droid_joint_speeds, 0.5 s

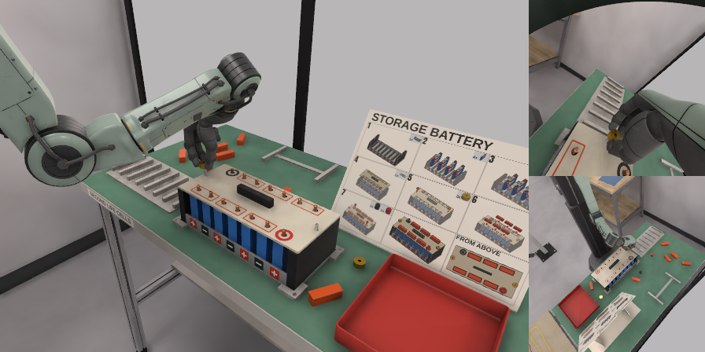R joints 15 13 99 40 -114 -87, 512 7 1006, 2 0 -100, 3 100 0, 14, tips 19 39 148, 31 72 150, 8 72 149, -14 51 68. Torso joints 821. Base. Camera 70 -658 1414, 61 62 -49, 72 -69 2

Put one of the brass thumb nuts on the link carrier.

[0.00, 0.01, -0.01, 0.00, -0.01, -0.01, 1.00, 0.000, 0.000, 0.000, 0.000, 0.000, 0.000, 0.000, 0.000, 0.000, 0.000, 0.000, 0.000, 0.000, 0.000, 0.000, 0.000]
